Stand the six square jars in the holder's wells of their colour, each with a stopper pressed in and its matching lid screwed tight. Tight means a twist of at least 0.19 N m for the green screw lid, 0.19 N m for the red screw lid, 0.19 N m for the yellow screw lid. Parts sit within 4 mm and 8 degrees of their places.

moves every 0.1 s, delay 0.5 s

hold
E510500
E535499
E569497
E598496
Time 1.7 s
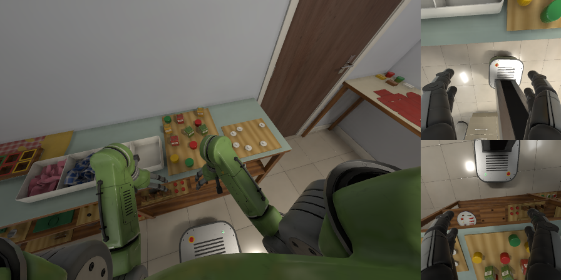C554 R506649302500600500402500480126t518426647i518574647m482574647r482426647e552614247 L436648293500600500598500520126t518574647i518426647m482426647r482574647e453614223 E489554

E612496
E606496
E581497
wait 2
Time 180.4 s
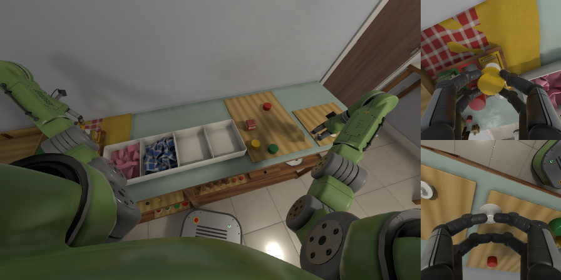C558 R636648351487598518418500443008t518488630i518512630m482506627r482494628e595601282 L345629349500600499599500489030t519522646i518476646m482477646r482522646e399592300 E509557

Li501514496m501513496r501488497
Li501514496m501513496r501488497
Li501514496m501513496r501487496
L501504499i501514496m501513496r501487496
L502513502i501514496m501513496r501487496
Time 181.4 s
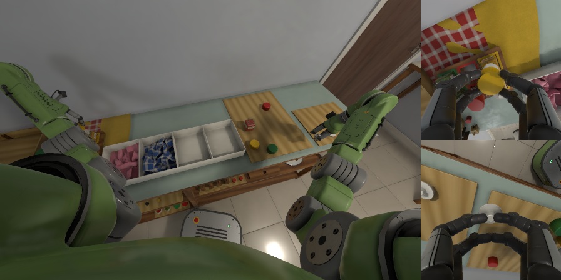C558 R636647351487598518418500443008t518488630i518512630m482506627r482494628e594601282 L345632350500600500599500489030t519522646i518476646m482477646r482523646e399594301 E509557

L501507498500525500500t499488496i501516495m501515496r501484495
L500507498499540499500t499486495i501518494m501517495r501482494
L500505499499551499500i501519494m501518494r501481494
L500500499500556500500i501519494m501518494r501481494
L502500498500558500500i501519494m501518494r501481494
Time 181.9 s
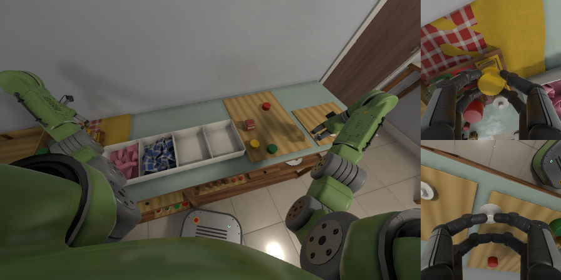C558 R635648351487597518418500443008t518488630i518512630m482506627r482494628e593601283 L345637351499600500599501484030t519522646i518476646m482478645r482523646e399598301 E509557

L502500498500559500500i501519494m501518494r501481494
L501500498500558500500i501519494m501519494r501482494
L500500499500558499500i501519494m501519494r501482494
L500500499500558500500i501519494m501519494r501482494
L501500498500558500500i501519494m502519494r502482494
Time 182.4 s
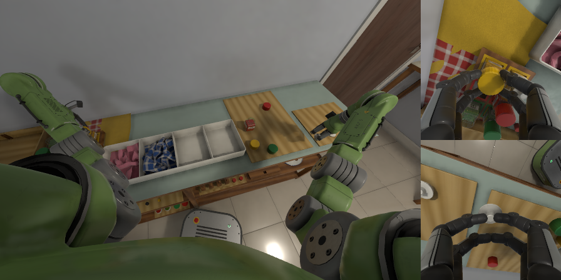C558 R636647351487598518418500443008t518488630i518512630m482506627r482494628e594601282 L345639350499600500546500411030t519522646i518476646m482478646r482522646e401597300 E509557

L501500498500559500500i502519494m502519494r502482494
L501500499500558500500i502519494m502519494r502482494
L501500499500558500500i502519494m502519494r502482494
L501500499500558500500i502519494m502518494r502482494
L501500499500558500500i502519494m502518494r502482494
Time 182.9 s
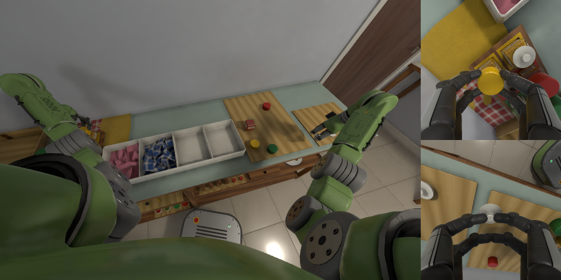C558 R636647351487598518418500443008t518488630i518512630m482506627r482494628e594601282 L345639350500600500442500418030t519522646i518476646m482478646r482522646e401593299 E509557

L501500499500559500500i502519494m502518494r502482494
L501500499500558500500i502519494m502518494r502482494
L501500499500558500500i502519494m502518494r502482494
L501500499500558500500i502519494m502518494r502482494e502496501
L501500499500558500500i502519493m502518493r502482494e501502501
